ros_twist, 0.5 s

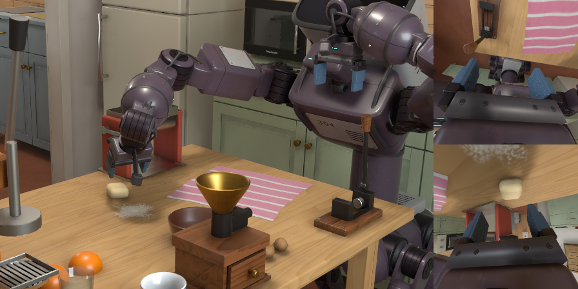R 868 -262 93, -28 -54 -79, 92 -40 -5, 75. L 531 135 331, 0 0 -100, 0 -100 0, 94. Camera 2010 1028 682, -72 -63 -29, -66 75 3

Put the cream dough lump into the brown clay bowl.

right_twist: {linear: {x: -0.003, y: -0.026, z: -0.050}, angular: {x: -0.03, y: -0.01, z: -0.07}}
right_gripper: {position: 0.075}
left_twist: {linear: {x: 0.000, y: 0.000, z: 0.000}, angular: {x: 0.00, y: 0.00, z: 0.00}}
left_gripper: {position: 0.094}
